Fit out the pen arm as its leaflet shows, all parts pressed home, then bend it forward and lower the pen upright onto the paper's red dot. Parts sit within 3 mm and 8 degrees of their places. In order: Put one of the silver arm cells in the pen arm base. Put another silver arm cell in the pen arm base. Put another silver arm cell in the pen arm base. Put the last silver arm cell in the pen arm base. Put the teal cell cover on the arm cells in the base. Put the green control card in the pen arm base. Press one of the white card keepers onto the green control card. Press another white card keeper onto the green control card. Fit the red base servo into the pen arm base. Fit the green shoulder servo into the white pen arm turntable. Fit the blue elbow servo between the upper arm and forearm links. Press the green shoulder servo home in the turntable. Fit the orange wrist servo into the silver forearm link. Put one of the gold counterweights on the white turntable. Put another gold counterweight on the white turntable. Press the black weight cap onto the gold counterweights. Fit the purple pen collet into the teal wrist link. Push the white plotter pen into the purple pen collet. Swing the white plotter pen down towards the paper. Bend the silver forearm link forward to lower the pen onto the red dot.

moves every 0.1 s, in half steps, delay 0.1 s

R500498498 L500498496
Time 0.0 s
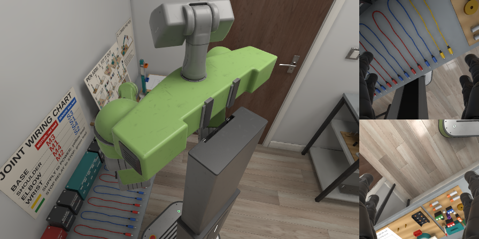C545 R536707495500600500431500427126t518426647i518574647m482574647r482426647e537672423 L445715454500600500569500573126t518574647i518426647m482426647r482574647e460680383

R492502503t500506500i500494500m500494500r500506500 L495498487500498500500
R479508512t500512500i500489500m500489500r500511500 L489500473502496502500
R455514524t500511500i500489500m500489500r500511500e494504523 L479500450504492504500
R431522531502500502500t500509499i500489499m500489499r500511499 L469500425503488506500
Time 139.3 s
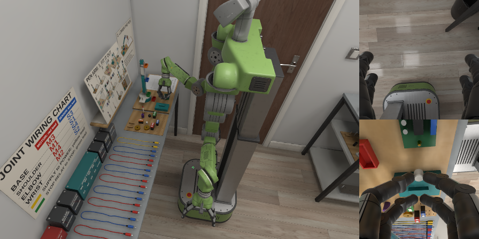C545 R481751566493592462598499481010t519487646i518513647m482508645r482490645e542706538 L533761351492594466403500524126t518574647i518426647m482426647r482574647e550716447

R511522529e497492512
R503516508502498500500
R502504502
hold
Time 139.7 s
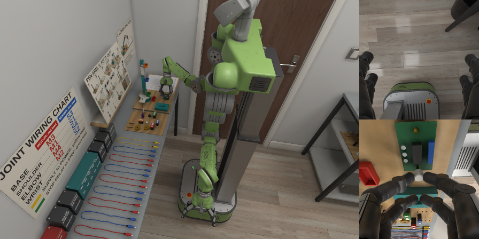C545 R483754572494593462599500484010t519487646i518513647m482508645r482490645e541703541 L533761351492594466403500524126t518574647i518426647m482426647r482574647e550716447

hold
R502500498
R500504498
R498508498
R500510498
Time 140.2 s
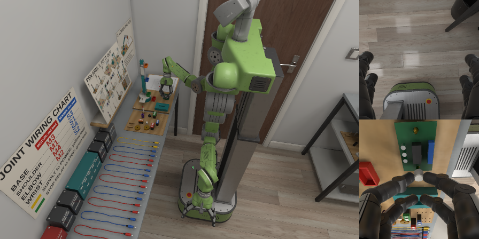C545 R483754572494593463599500484010t519487646i518513647m482508645r482490645e541703541 L533761351492594466403500524126t518574647i518426647m482426647r482574647e550716447

R502510500502500500500
R502510498
R500510498
hold
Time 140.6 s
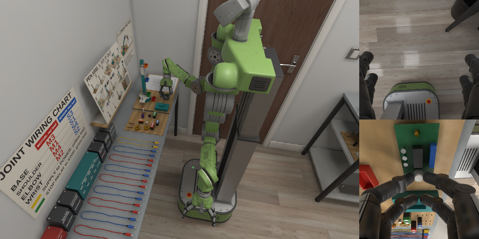C545 R483757572494593463599500484010t519487646i518513647m482508645r482490645e541704541 L533761351492594466403500524126t518574647i518426647m482426647r482574647e550716447

hold
hold
Rt500506498i500490496m500495499r500505499
R502498500i500491496m500495498r500505498
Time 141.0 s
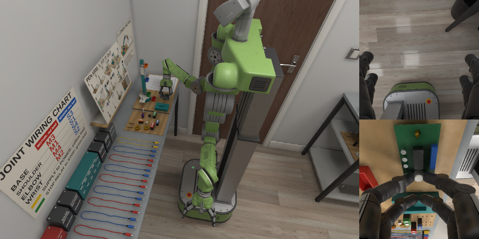C545 R482758572494593464599500484010t519487646i518513647m482508645r482490645e541704541 L533761351492594466403500524126t518574647i518426647m482426647r482574647e550716447

Rt500502499i500497499m500499499r500501499
Rt500499500i500501500m500503500r500497500
Rt500498500i500502501m500504501r500496501
Rt500498500i500503500m500504501r500496501
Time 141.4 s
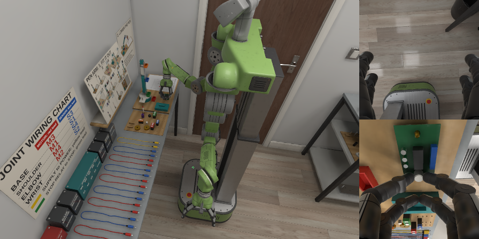C545 R482758572494593464599500484010t518487646i518513646m482506644r482492644e541704541 L533761351492594466403500524126t518574647i518426647m482426647r482574647e550716447

Rt500497500i500503500m500504501r500496501
Ri500504500m500505501
Rt500498500m500506501r500496501
R502498498m500505501r500496501
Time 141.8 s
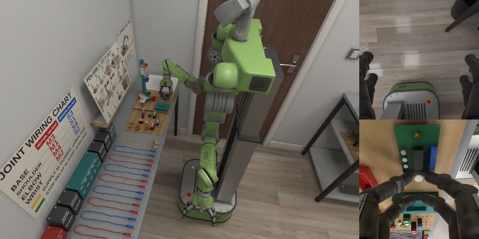C545 R482758572494593464599500484017t519483647i518516647m482512645r482487645e541704541 L533761351492594466403500524126t518574647i518426647m482426647r482574647e550716447

R502492498m500504501r500496501
R502486498r500497501
R502482500
R500482500
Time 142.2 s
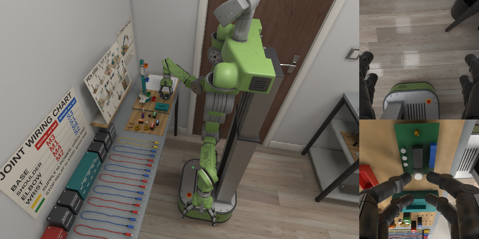C545 R483756572494593464599500484020t519482646i518518647m482517646r482483646e541704541 L533761351492594466403500524126t518574647i518426647m482426647r482574647e550716447

Rm500501500
hold
hold
Rt500505500i500494499m500496500r500504500
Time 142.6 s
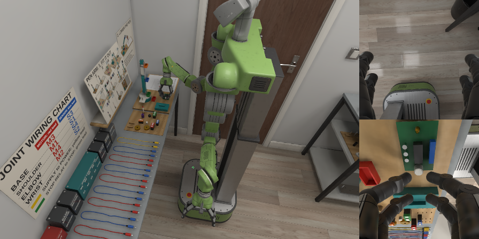C545 R482754572494593464599500484020t519482646i518518647m482518646r482483646e541703541 L533761351492594466403500524126t518574647i518426647m482426647r482574647e550716447

hold
Rt500505500r500505500
Rt500505500i500495500m500496500r500505500
Rt500505500i500496500m500496500r500505500
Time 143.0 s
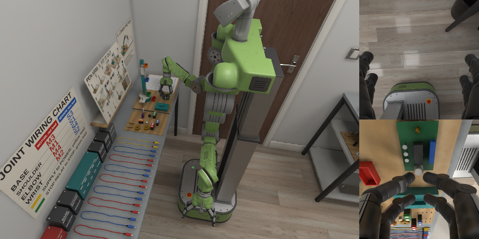C545 R482754572494593464599500484010t519487646i518513646m482514646r482486646e541703541 L533761351492594466403500524126t518574647i518426647m482426647r482574647e550716447

Rt500505500i500496500m500496500r500505500
Rt500505500i500495500m500496500r500505500
Rt500504500m500496500r500505500
Rt500503500i500496500m500496500r500504500
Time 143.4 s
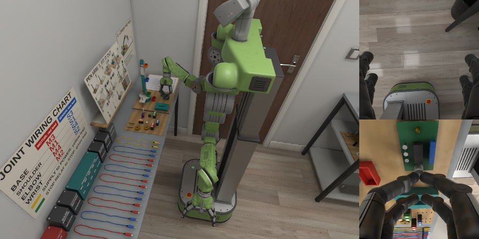C545 R482754572494593464599500484000t519493647i518509646m482510646r482492647e541703541 L533761351492594466403500524126t518574647i518426647m482426647r482574647e550716447

R502504500i500496500m500495500r500503500
R502506500t500504498i500494498m500495498r500505498
R502508500t500512494i500483491m500485492r500516491
R502510498t500509496i500487494m500490495r500512494
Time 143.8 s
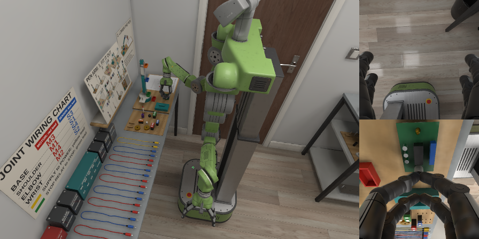C545 R482755572494593463599500484000t518494647i518508648m482507647r482494647e541703541 L533761351492594466403500524126t518574647i518426647m482426647r482574647e550716447

R502512498t500507497i500489495m500493497r500509496
R502512498
hold
hold
R504504498t500505498i500490496m500494497r500507497
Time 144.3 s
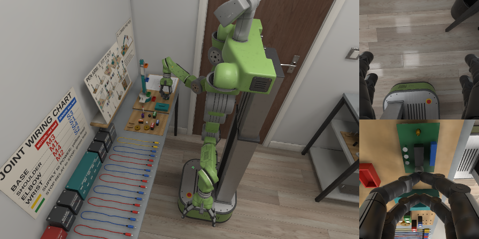C545 R482755572494593464599500484000t518495647i518509647m482507646r482495646e541704541 L533761351492594466403500524126t518574647i518426647m482426647r482574647e550716447

R504496498t500498499i500498498m500501499r500499499
R502492498t500490500i500507499m500508500r500490500
R500488498t500488500i500510499m500511500r500487500
R501478494500498500500
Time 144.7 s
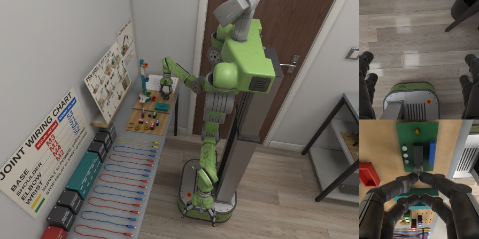C545 R482755572494593464599500484004t518489646i518510646m482510646r482491646e541703541 L533761352492594466403501524126t518574647i518426647m482426647r482574647e550716447

R498472484500492500500t500499500i500502501m500502501r500497501
R484476458502480500500t500498500i500503501m500503501r500497501
R473488431504466500500r500498500
R464494412506456501500i500502500m500502500r500498500
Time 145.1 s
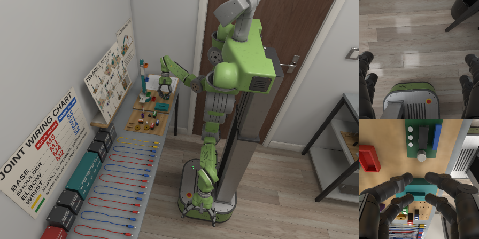C545 R481750568496593464600500490016t518484647i518516647m482516647r482483647e540701540 L533761351492594466403500524126t518574647i518426647m482426647r482574647e550716447

R461496402504452500500e481482470 Le500502500
R460496400504450500500
R461498402502448500500
R461502402500446500500
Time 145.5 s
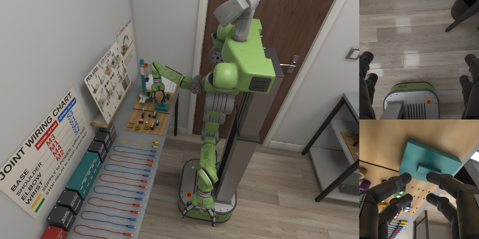C545 R472750546510595470596499529020t518482647i518518647m482518647r482482647e536698534 L533761351492594466403501524126t518574647i518426647m482426647r482574647e550716447

R459504404498444500500
R457508403496442498500
R459510406494440497500
R462510412494444497500
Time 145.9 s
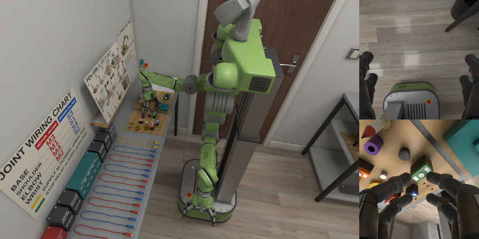C545 R463751526524594475576498565020t518482647i518518647m482518647r482482647e526694529 L533761351492594466403501524126t518574647i518426647m482426647r482574647e550716447

R468510420494450499500
R476510441496464500500
R485510464498478500500
R493506485498490502500
